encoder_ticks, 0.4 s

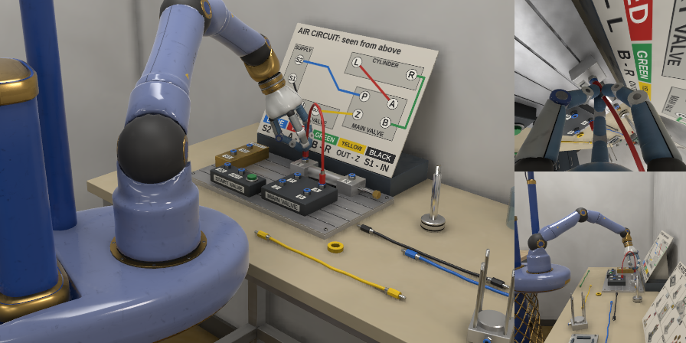R joints -58 58 -24 66 -10 57 95, 561 343 87, 35 -31 -88, 63 -62 47, 5, tips 0 -9 145, 9 6 146, -10 5 145. Torso joints 581. Base. Camera -334 -1049 731, 44 80 -40, 87 -49 0
1389,2707,1780,2804,1939,2695,3124,5,0,-9,145,9,6,146,-10,5,145,581,0,0,2048

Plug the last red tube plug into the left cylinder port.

1391,2721,1782,2800,1941,2688,3128,0,0,4,138,-10,-6,133,8,-5,133,581,0,0,2048
